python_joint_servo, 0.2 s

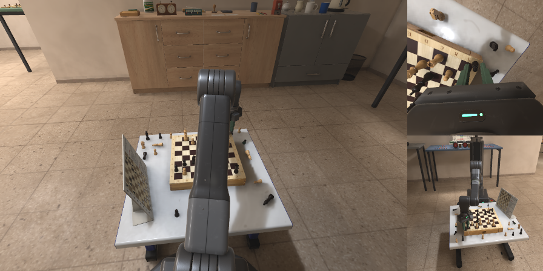R joints 5 62 45 0 74 140, 740 -124 475, 0 0 -100, 58 -81 0, 25. Torso joints 20. Base. Camera -81 0 1075, 79 1 -61, 1 -100 0
arm.servo_j([0.085, 1.078, 0.777, -0.002, 1.287, 2.436])
arm.gripper.move(0.025)
torso.move(0.020)
base.move(0.000, 0.000, 0.000)

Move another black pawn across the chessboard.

arm.servo_j([0.085, 1.080, 0.777, -0.002, 1.284, 2.437])
arm.gripper.move(0.007)
